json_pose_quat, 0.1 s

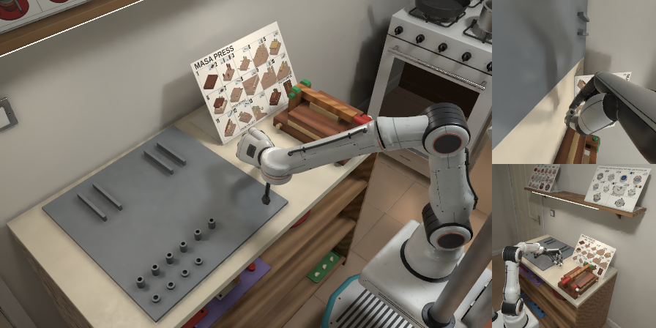R 618 165 51, 21 -76 -62, 96 27 -1, 4, tips 23 48 176, 24 83 178, 9 64 89, -14 61 80, -31 59 72. Base. Camera -102 957 1070, 51 -49 -71, -69 -72 1
{"arm": {"position": [0.618, 0.165, 0.051], "rotation": [0.345, 0.544, 0.717, -0.266], "gripper": 0.004, "thumb": [0.023, 0.048, 0.176], "index": [0.024, 0.083, 0.178], "middle": [0.009, 0.064, 0.089], "ring": [-0.014, 0.061, 0.080], "little": [-0.031, 0.059, 0.072]}, "base": [0.000, 0.000, 0.000]}

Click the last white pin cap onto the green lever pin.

{"arm": {"position": [0.618, 0.165, 0.048], "gripper": 0.000, "thumb": [0.025, 0.069, 0.169], "index": [0.027, 0.062, 0.170], "ring": [-0.014, 0.061, 0.079], "little": [-0.030, 0.059, 0.072]}}
